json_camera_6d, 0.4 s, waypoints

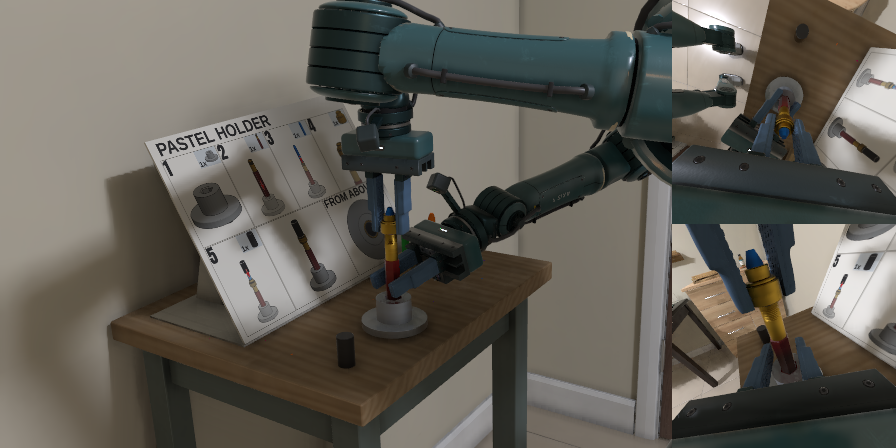R 71 79 1112, -79 46 -41, -55 -22 81, 32. L 72 -2 1092, 6 95 31, -85 -11 51, 25. Base. Camera 484, -6 -95 -31
{"right": {"position": [0.071, 0.079, 1.112], "rotation": [-0.281, -0.860, -0.426, -0.550, -0.220, 0.806], "gripper": 0.032}, "left": {"position": [0.072, -0.002, 1.092], "rotation": [-0.516, 0.295, -0.805, -0.854, -0.106, 0.509], "gripper": 0.025}, "base": [0.000, 0.000, 0.000]}

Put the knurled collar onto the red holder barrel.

{"right": {"position": [0.071, 0.079, 1.112], "rotation": [-0.281, -0.860, -0.426, -0.550, -0.220, 0.806], "gripper": 0.032}, "left": {"position": [0.072, 0.002, 1.092], "rotation": [-0.514, 0.294, -0.806, -0.855, -0.105, 0.508], "gripper": 0.023}, "base": [0.000, 0.000, 0.000]}
